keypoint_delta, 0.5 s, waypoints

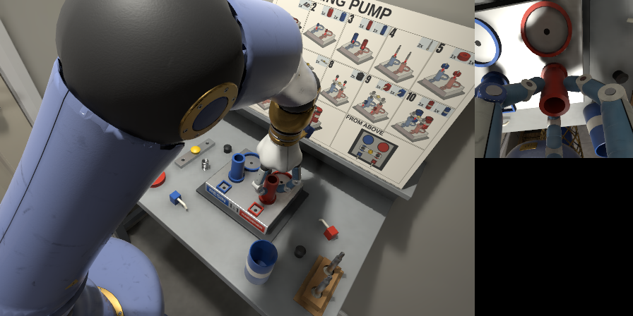R 116 490 384, 0 100 0, 21 0 -98, 26, tips 0 -21 145, 19 11 146, -18 11 146. Base. Camera 589, 6 73 68, 100 -8 0

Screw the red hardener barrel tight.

R500498500489500503512500497t500497500i503502500m497501500 B500500500
